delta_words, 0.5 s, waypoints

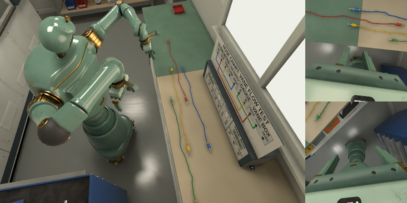R -187 670 450, 0 100 0, -27 0 -96, 110. L -54 791 872, 31 95 3, 4 1 -100, 38. Base. Camera 1813, -6 84 54, 100 8 0

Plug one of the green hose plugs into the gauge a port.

R right 0 L right 4 down 53 away 27 ccw 6 tipright 7 B500500500
